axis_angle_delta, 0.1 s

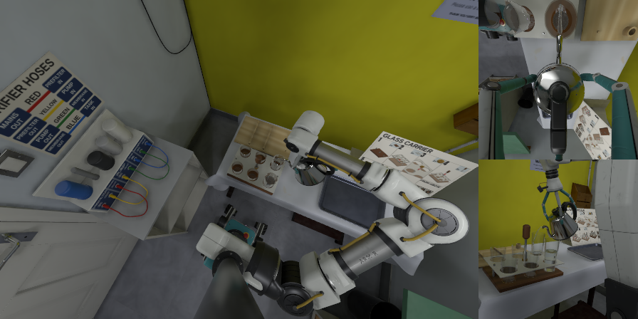R 523 -128 232, 1 -33 -94, 91 -39 15, 146, tips 0 -56 199, 50 29 200, -106 64 182. Base. Camera 138 21 993, 31 18 -93, 48 -88 -1

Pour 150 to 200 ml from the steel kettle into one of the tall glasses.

position: 0.0 0.0 0.4; rotation: -0.97 -0.23 0.01 0.5; gripper: 13.1; thumb: 0.0 4.7 -0.9; index: -5.9 -3.3 -1.8; middle: 6.0 -3.8 1.8
base: 0.0 0.0 0.0
